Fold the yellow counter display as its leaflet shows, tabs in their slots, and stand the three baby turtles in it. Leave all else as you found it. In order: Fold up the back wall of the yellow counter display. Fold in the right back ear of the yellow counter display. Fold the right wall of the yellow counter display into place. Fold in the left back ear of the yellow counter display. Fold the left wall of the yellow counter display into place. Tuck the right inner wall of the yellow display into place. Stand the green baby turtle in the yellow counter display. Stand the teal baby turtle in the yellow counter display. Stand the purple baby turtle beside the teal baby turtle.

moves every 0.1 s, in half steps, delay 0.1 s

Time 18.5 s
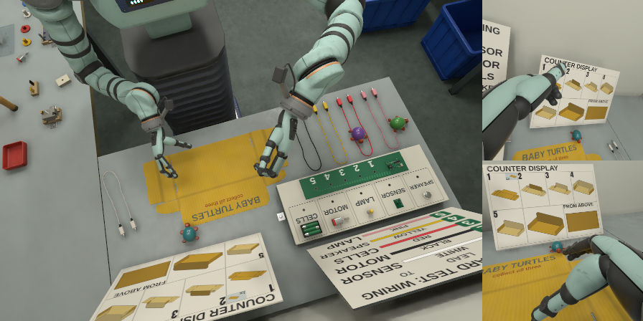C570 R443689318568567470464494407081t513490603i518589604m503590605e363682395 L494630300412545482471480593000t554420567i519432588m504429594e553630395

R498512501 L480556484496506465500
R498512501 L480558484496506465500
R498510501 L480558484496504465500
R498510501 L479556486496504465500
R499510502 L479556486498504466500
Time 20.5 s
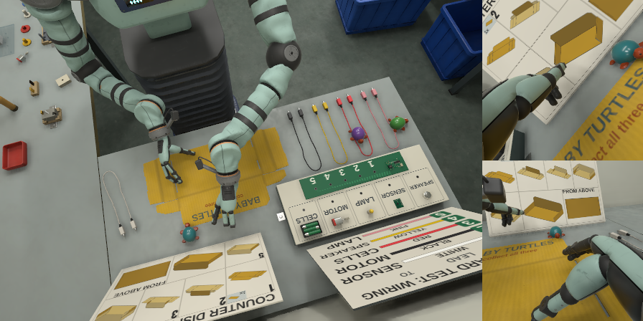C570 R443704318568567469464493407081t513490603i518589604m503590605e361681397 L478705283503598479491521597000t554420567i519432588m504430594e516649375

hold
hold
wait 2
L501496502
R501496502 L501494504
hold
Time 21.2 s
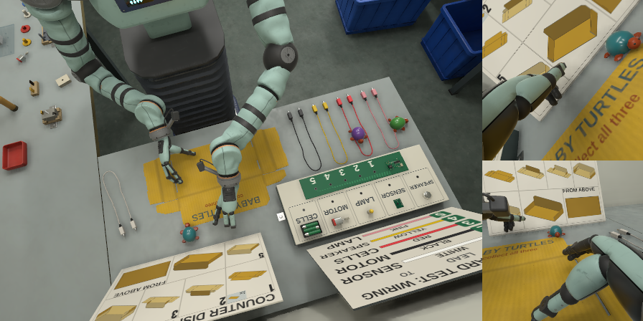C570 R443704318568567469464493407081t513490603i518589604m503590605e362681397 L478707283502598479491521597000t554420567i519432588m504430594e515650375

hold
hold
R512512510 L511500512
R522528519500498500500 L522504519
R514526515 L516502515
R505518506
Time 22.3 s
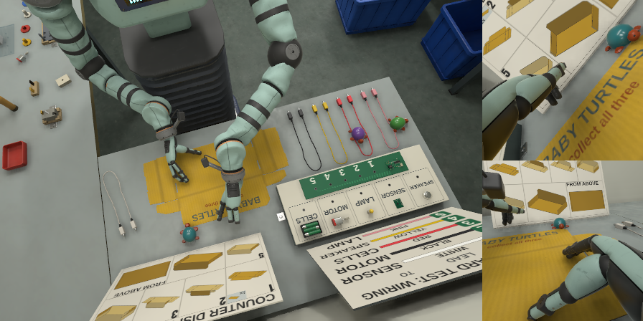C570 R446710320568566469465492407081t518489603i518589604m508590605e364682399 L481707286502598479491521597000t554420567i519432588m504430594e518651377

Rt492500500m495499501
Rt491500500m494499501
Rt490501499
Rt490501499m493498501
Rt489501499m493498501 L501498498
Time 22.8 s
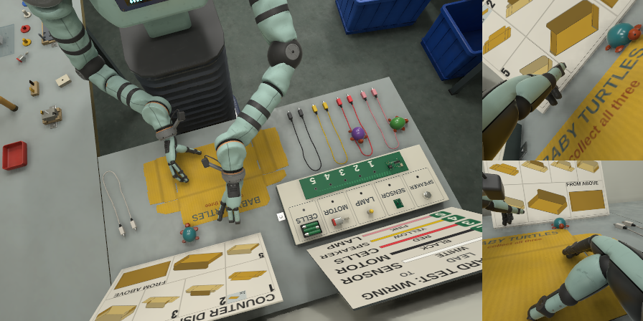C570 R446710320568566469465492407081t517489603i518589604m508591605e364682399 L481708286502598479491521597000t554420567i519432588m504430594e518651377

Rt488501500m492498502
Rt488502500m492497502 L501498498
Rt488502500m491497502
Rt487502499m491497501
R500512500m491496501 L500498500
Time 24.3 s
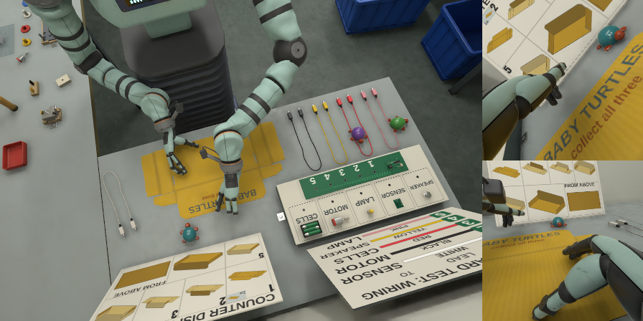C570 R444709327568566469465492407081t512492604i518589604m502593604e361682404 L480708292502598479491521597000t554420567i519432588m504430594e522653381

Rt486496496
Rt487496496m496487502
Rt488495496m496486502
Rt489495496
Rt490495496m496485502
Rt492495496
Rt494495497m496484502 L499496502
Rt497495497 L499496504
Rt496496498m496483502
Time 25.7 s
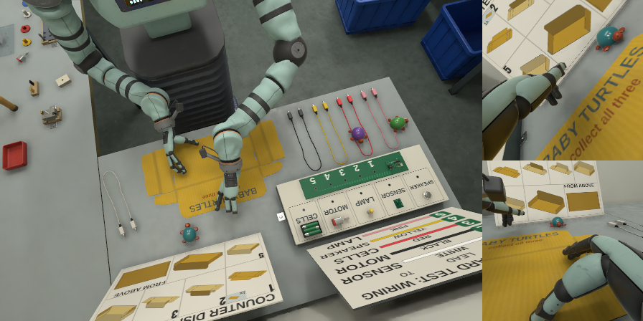C570 R444710328568566468465491407081t514485601i518589604m504591605e361682405 L479708293502598479491521597000t554420567i519432588m504430594e522653381

R501516504t497504501 L495522503
R501518504t496506502m494483502 L497522503
Rt495507502 L499518504
Rt495508503 L499516504
Rt495509503m493482502 L501514504
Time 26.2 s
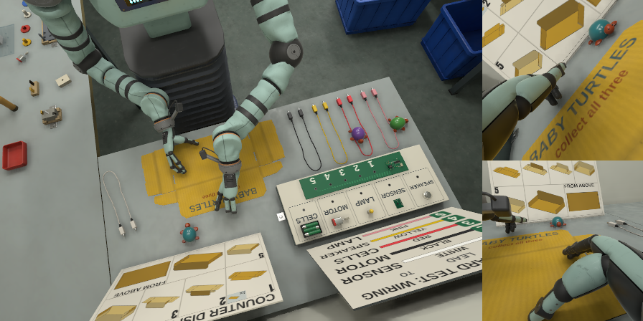C570 R444710328568566468466491407081t516486601i518589604m505591605e361681405 L478713294502598479491521597000t554420567i519432588m504430594e520655382

R503516503t495509502 L498506506
Rt495510502m492481501 L498500508
Rt495510502 L500500508
Rt495509501 L499500510
Rt493507501m492480502 L497500510
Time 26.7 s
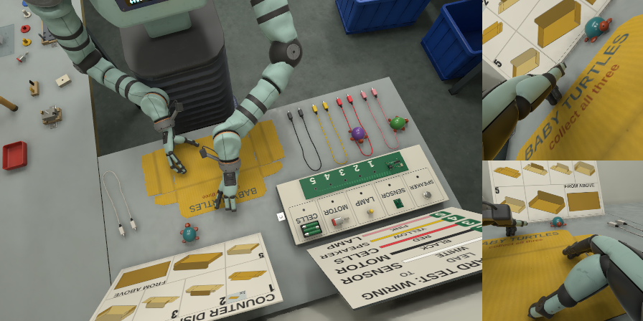C570 R444710328568566468466491407081t518491603i518589604m505591605e361681405 L478714296502598479491521597000t554420567i519432588m504429593e520656383

Rt493505500 L498500508
Rt492503500m492479502 L498500506
Rt492502499m492479501
L499494502m500505499
Rm492478501 L499490502m500506499
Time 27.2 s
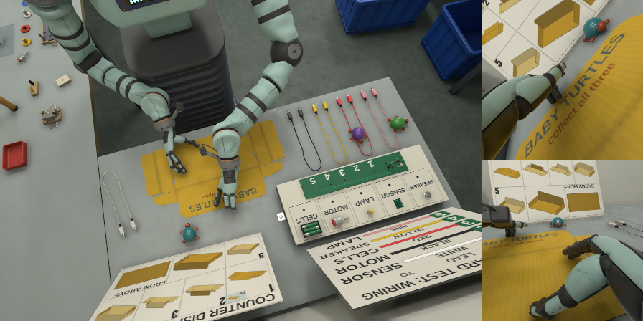C570 R444710328568566468465490407081t517493603i518589604m504591605e361681405 L478714297503598479491521597000t554420567i519432588m504426594e520657384

L499486502m500507499
L499484502
Rt492503500 L499484502m500508498
L498482501e509492496
Rm492478501 L497480503m501508497
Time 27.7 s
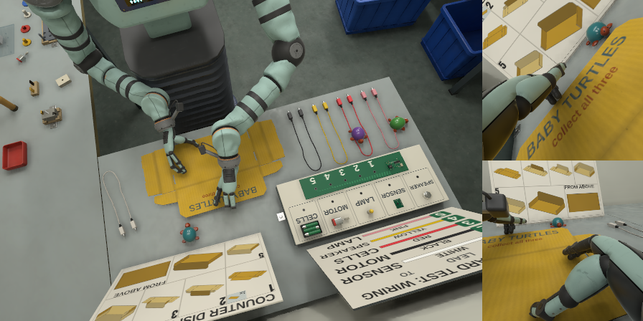C570 R444710328568566468465490407081t517492602i518589604m504591605e361681405 L478711297502598479491521597000t554420567i519432588m503427594e521657384

L498478506m501508497
L498476506
Rt492503500 L496476507m501508497
Rm493478501 L495476509
L498478508m500498501
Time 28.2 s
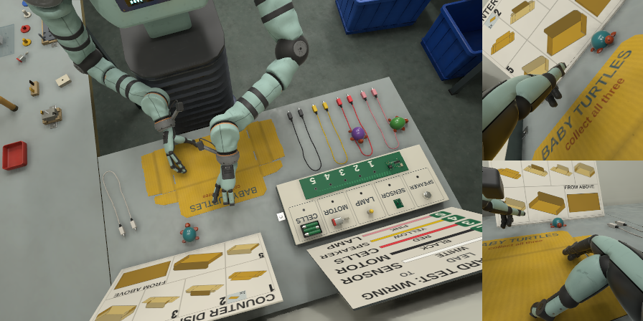C570 R444710328568566468465490407081t516493602i518589604m504589605e361682405 L477706298502598479491521597000t554420567i519432588m504435591e524655384

L498480506m499495502
Rt491503500 L499484504498500499500
Rm492479502 L502496492m500497501
L506510481502500501500
L508522473
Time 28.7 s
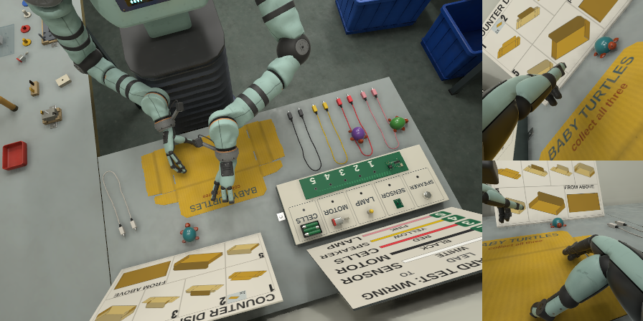C570 R444710328568566467465490407081t516493603i518589604m503589605e361682405 L477703298502598478491522597000t554420567i519432588m504430593e525655385

L506532473
L504536480
Rt491503500 L503534490e487502494
L499524502
Rm493480501 L497514512
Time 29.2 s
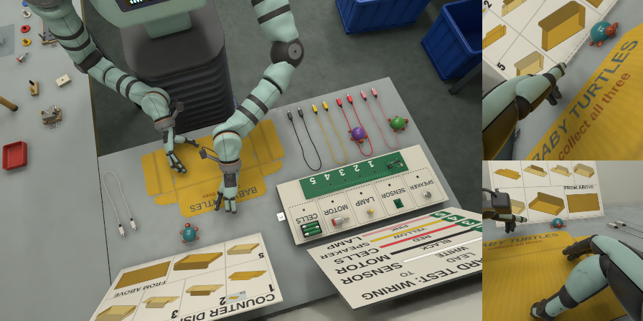C570 R444709328568566467465489407081t516493603i518589604m503589606e361682405 L479712294502598479491521597000t554420567i519432588m504429593e520655382

L495508515
Rt490503500 L495500515
L499492512
L500486508
L498480506496500501500
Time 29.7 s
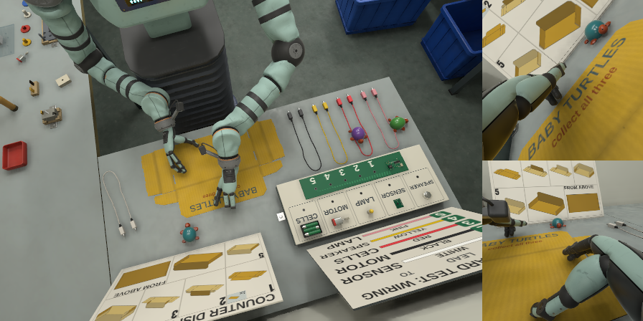C570 R444709328568566467465490407081t516493603i518589604m503589606e361682405 L478713297502598479491521597000t554420567i519432588m504429593e521657384

Rm493481501 L498476508494502500500
L497474512490504499500
L497472516488508499500
L498468522488512499500
Rm492482500 L496468528485512500500e534496525
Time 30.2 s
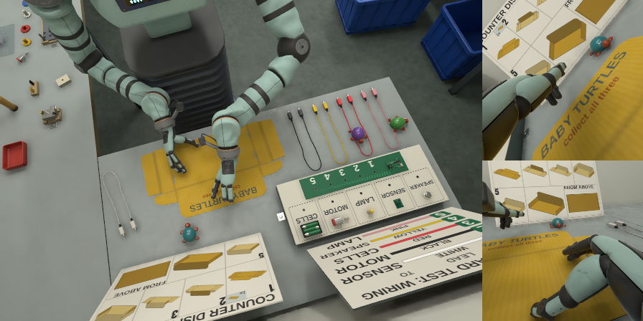C570 R444709328568566467465490407081t516493603i518589604m503589606e361682405 L477706301501596471495530595000t554420567i519432588m504429593e525657388

Rt489503500 L494470536483514501500
L492472541481516501500
L490478549479516500500
L486484554479518502500
L486494556479518502500e524510555
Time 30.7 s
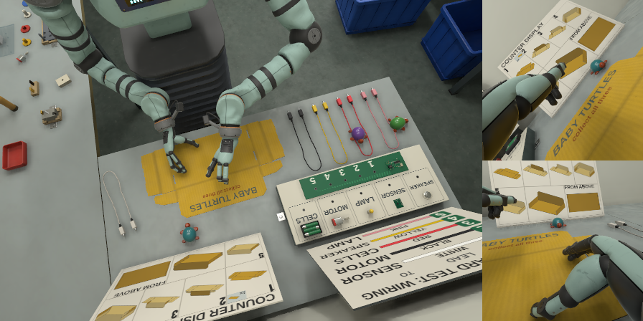C570 R444709328568566468465490407081t516493603i518589604m503589605e361682405 L475698312496589454508546588000t554420567i519432588m504429593e534658398

L487502557478518504500e519512558
Rm493482501 L486510554480516505500e512518560
Rm493483501 L487518550480514505500e501522559
L488522542482510503500e492526556
L489520530487504502500e485526544
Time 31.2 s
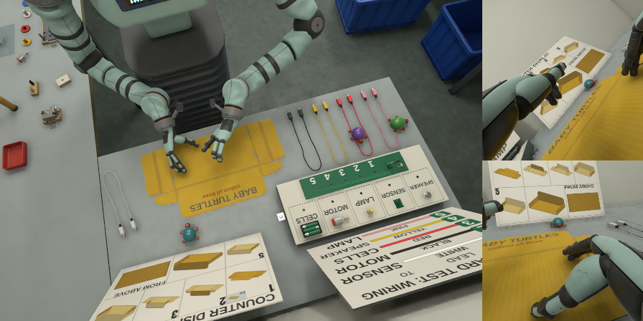C570 R444709328568566468465490407081t516493603i518589604m503589605e361682405 L471699325486579440518562577000t554420567i519432588m504429593e539662414

Rm493483502 L499502498499500502500
Rt489502499 L510480465511496499500
L514474444516490496500
L513480435518484497500
L513490433520482497500e484482435
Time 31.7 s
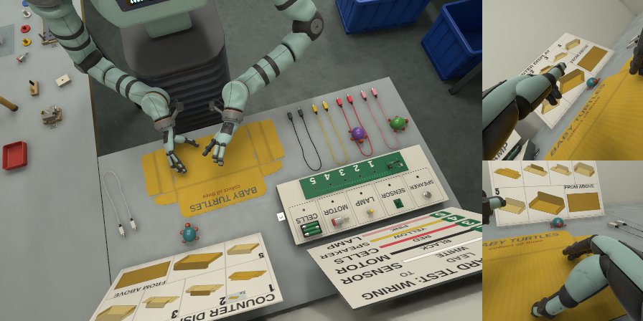C570 R444709328568566468465490407081t515494603i518589604m503590605e361682405 L472698321488581442516559579000t554420567i519432588m504429593e538663412

L514496431520480497500e480482434
Rt490502499 L515494436513482498500
L513490443507488498500
L508478465
L504468487499500502500
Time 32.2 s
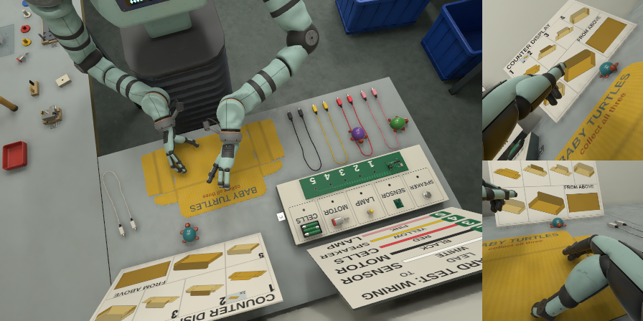C570 R444709328568566467465490407081t516493603i518589604m503589605e361682405 L476696304497587451504549587000t554420567i519432588m504429593e532659397

L504470493505498512500
L506482493517496522500
L507488492522494525500e515474484
L507488490522494525500
L507488492522494525500
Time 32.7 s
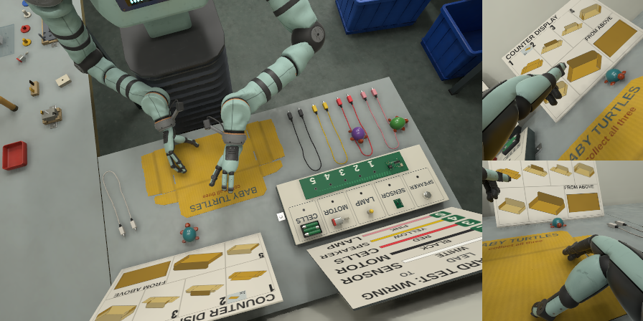C570 R444709328568566467465490407081t516493603i518589604m503590605e361682405 L477691303485591461494538592000t554420567i519432588m504429593e535654393

L507488492524492526500
L507488492524492526500
L507488492522494525500
L507488492521494527500
L507488492521494527500
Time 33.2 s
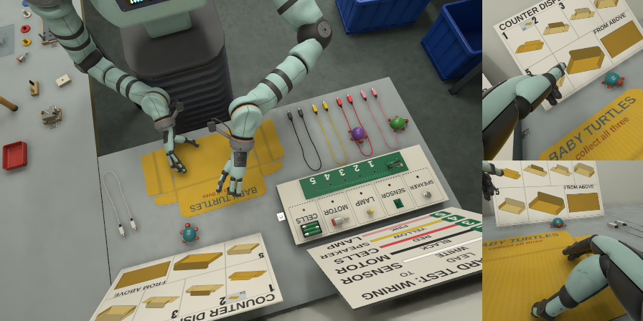C570 R444709328568566467465490407081t516493603i518589604m503590605e361682405 L479688301464591479481515597000t554420567i519432588m504429593e538648390

L507488492522494525500
Rm494483501 L509490492524494526500
L507490492524494526500
L507490492520494523500
L504492495513496514500
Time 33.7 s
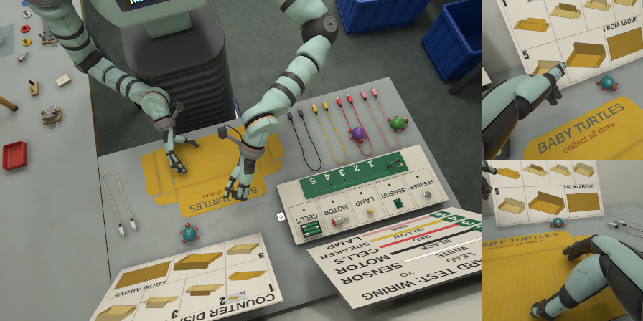C570 R444709328568566467465490407081t516493603i518589604m503589605e361682405 L480685300443582495475488596000t554420567i519432588m504429593e540642386

hold
Rm493484501
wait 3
L499500498
hold
L499500498
hold
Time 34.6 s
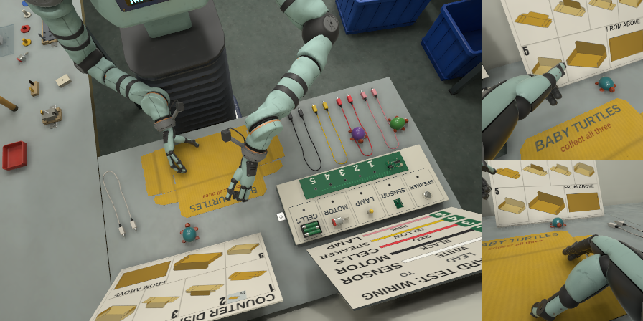C570 R444709328568566468465490407081t516493603i518589604m503589605e361682405 L480685299440580498475484595000t554420567i519432588m504429593e540641385

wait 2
L503496497509496511500
L506492493519494522500
L507490492521494527500
L504490493522494525500
Rm493485502 L503494497514496515500e500490492
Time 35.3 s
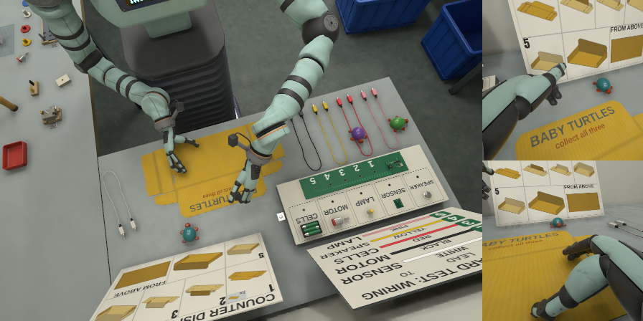C570 R444709328568566468465490407081t516493603i518589604m503589605e361682405 L481683298429571504474470592000t554420567i519432588m504429593e540639384

L501496498
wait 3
Rt489502500
hold
hold
Rt489502499
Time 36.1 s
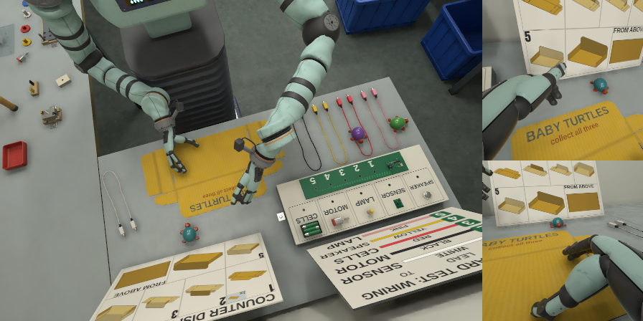C570 R444709328568566468465490407081t516493603i518589604m503589605e361682405 L481682298425566507475462589000t554420567i519432588m504429593e539638383

hold
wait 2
L499500498499500498500
L497512495493504488500
R499522502 L495522494489508474500
L493526494487508467500
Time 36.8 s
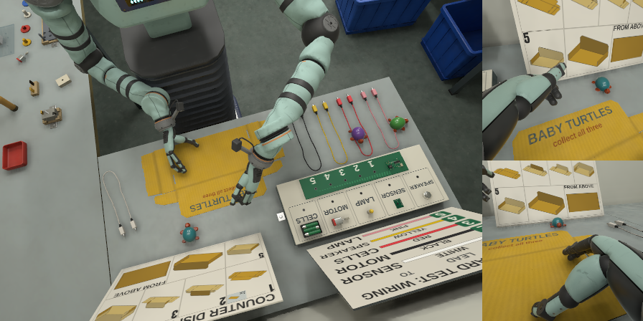C570 R444709328568566467465490407081t516493603i518589604m503590605e361682405 L481685298430571506475467591000t554420567i519432588m504429593e539638383

L493528494485508466500
L493528494485508466500
L493528494485508466500
Rm492485501 L493528494485508466500
L492530493485508466500
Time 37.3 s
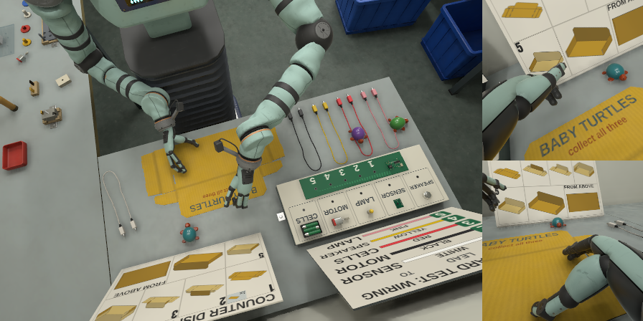C570 R444710328568566467465490407081t516493603i518589604m504590605e361682405 L480693296456590499475489596000t554420567i519432588m504429593e535640380

L493530494485506466500
L493530496484506468500
L493532496487508467500
L493530494487508467500
L493530496485508466500
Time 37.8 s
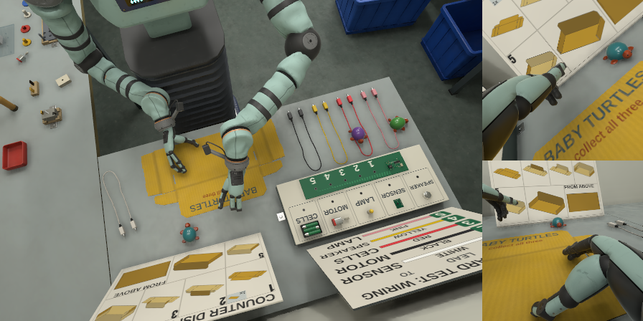C570 R444710328568566468465490407081t516493603i518589604m504590605e361682405 L479702294485598487482510598000t554420567i519432588m504429593e529645379

L493528496486508469500
L495518496491504481500
hold
hold
hold
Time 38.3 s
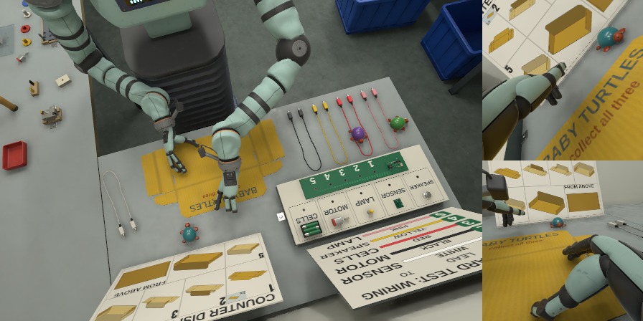C570 R444710328568566468465490407081t516493603i518589604m504590605e361682405 L479707293503598479489521597000t554420567i519432588m504429593e523649378

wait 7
Rm491484502 L500516500
L499530502
L499528502
L499520502
L499516502
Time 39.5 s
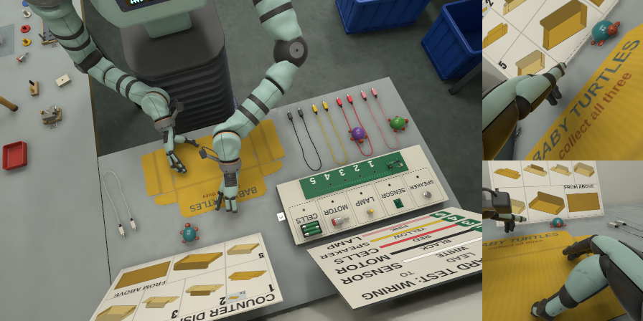C570 R444710328568566467465490407081t516494603i518589604m504590605e361682405 L479712294502598479489521597000t554420567i519432588m504429593e522651379

L499514502
Rt488502500 L499508504
L498504508e504496501
L497504510e506496502
Rt488502499 L498502508e505502506
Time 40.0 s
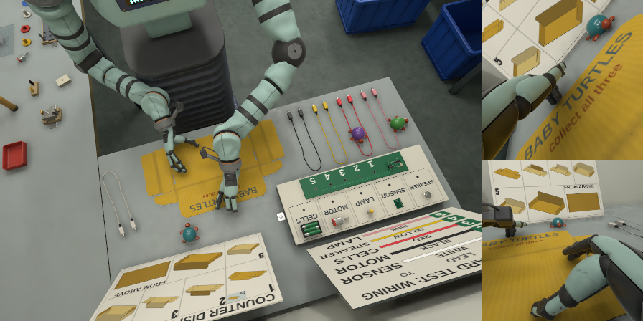C570 R444709328568566468465490407081t516494603i518589604m504590605e361682405 L478715295503598479489521597000t554420567i519432588m504428593e521652380

L497502510m500502501
L498502508
L498504506m500503501
L499502504m500505500
L499498502
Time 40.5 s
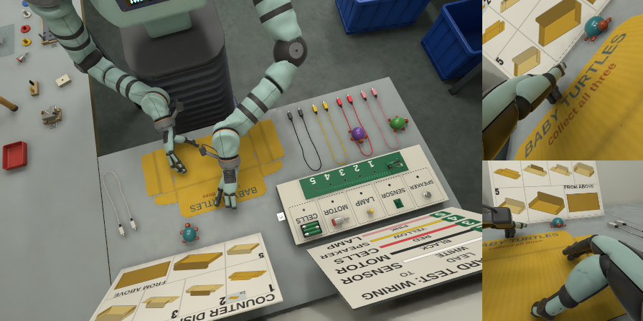C570 R444709328568566467465490407081t516494603i518589604m504590605e361682405 L478715297503598479489522597000t554420567i519432588m504426594e522653381

Rm491485501 L500494500m500507500
L500490500m500507499
L499488502m500507498
L499486502m500507498
L499482504
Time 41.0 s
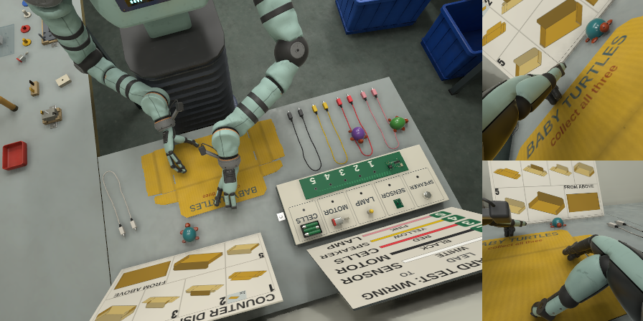C570 R444710328568566468465490407081t516493603i518589604m504589605e361682405 L478713297503598479489521597000t554420567i519432588m504427595e523652381

L499480504m500508497
L499480504
L498478506
L498478508m501508497
L497478510
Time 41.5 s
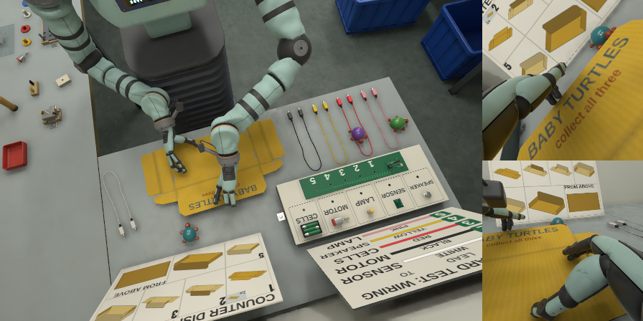C570 R444709328568566468465490407081t516493603i518589604m504589605e361682405 L478708298502598479489521597000t554420567i519432588m503428594e525651381

L497476510m501509496
Rm491486501 L495478509e512490501
L495484509498502501500
Rt489502499 L498490508
L498496506500500500500
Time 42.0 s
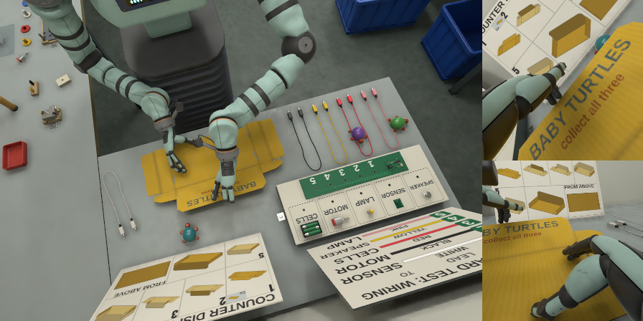C570 R444709328568566468465490407081t516493603i518589604m504589605e361682405 L477703299502598479489521597000t554420567i519432588m504429593e527650382

Lm500508498
Rm490487501
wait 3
Lm500509498
Rm490487502
hold
Lm500509499
L498500501
L500506494502500501500
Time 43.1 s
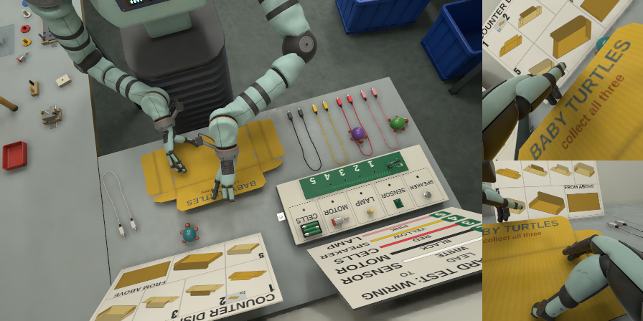C570 R444709328568566468465490407081t515493602i518589604m503589605e361682405 L477702300502598478489522597000t554420567i519432588m504429593e528650382

L504514487
Rm490487501 L506524479502500501500
L507532475m500506498
Rt490502500 L506536481m500503498
L503536488m500495501
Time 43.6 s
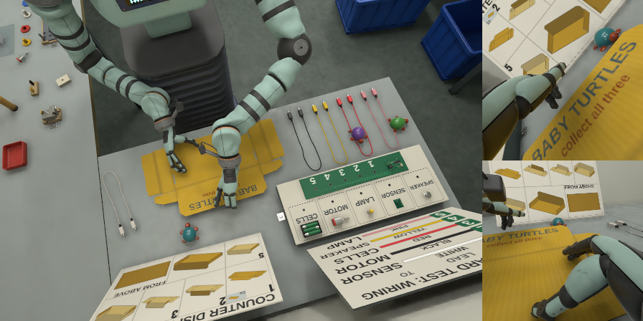C570 R444709328568566468465490407081t515493602i518589604m503590605e361682405 L478708296502598479489521597000t554420567i519432588m504437592e524650380

Rm490488501 L498528499m500493502
L497516510m500494501
L496506513
L495500515m500498500
L497494512e508498502
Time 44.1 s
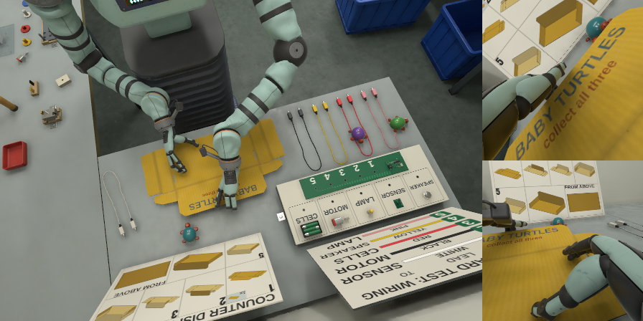C570 R444709328568566468466490407081t516494603i518589604m503590605e361682405 L478714297502598479489521597000t554420567i519432588m504430593e522653381

L498488506i500501500
L498482506498500499500
L498478508494500498500
L497474512490504499500
L497470516488508499500
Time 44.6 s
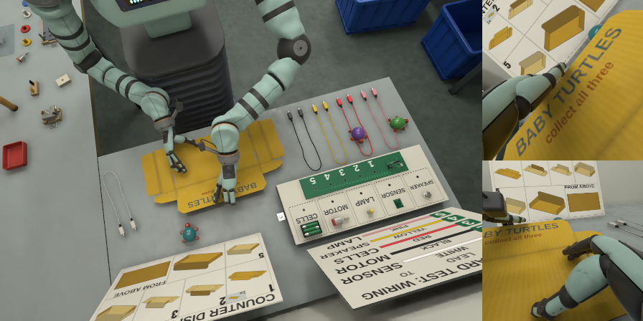C570 R444709328568566468466490407081t516493603i518589604m503589605e361682405 L477710299502597476490524597000t554420567i519432588m504429593e525653382

L496468522486512498500
L496468528485514500500i500502500
L494470536483514501500e535498531
L491472543481514501500i500503500e534502535
L489478551479516500500e531508543
